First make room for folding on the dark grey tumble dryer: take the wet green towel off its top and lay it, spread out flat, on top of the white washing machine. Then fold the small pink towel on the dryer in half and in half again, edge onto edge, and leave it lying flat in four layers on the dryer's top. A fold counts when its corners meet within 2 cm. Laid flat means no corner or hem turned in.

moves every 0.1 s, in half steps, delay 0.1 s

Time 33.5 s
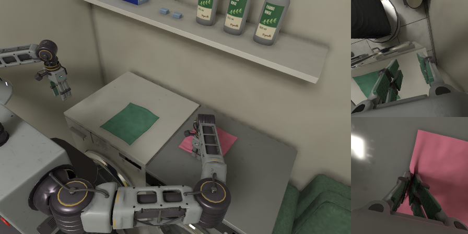C544 R544728419500600501559499580008e534652320 L371687471500600500417500555048e275643444

R503510500
R501510499
hold
hold
hold
R491502483
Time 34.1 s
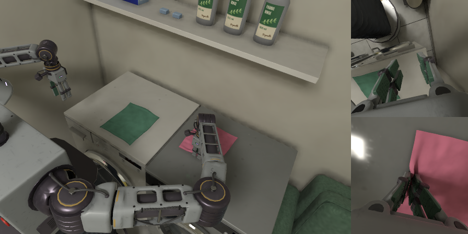C544 R544728420500600501559499581008e533652321 L371687471500600500417500555048e275643444

R480494469
R470492456
R464490448
R460492444
R458494442e500488458
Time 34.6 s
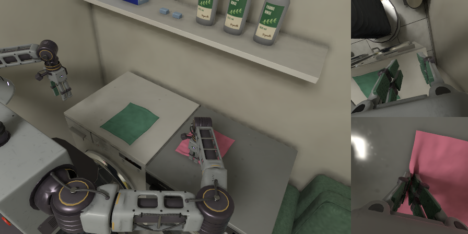C544 R539727412500600501559499581007e534651312 L371687471500600500417500555048e275643444

R460496447e498488462 Le504494501
R467496456e497496466
R481496473499500501500
hold
R500498497
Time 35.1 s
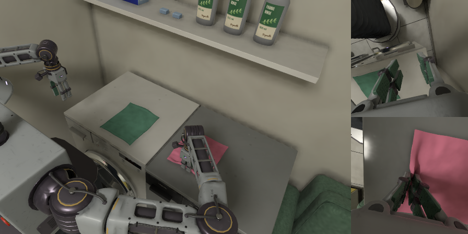C544 R529727399500600501559500581007e533649300 L371687471500600500417500555048e275643444

hold
hold
R507470510
R516444524
R520438534
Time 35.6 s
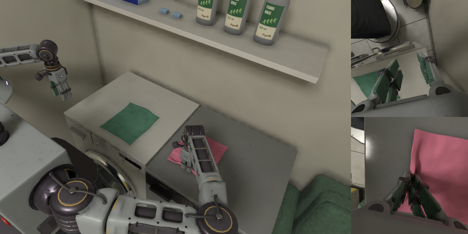C544 R530725400500600500559500581007e533649301 L371687471500600500417500555048e275643444

R523446539
R527454544
R532462548500498500500
R533470549
R533480552
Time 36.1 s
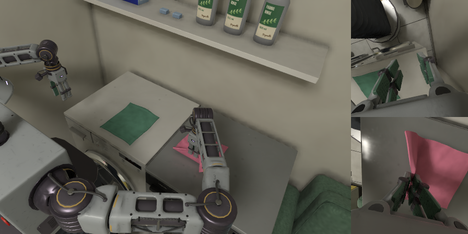C544 R538711412499600500559501581007e534646311 L371687471500600500417500555048e275643444

R534494553
R536504555501498499500
R534514553
R533520549
R532524545
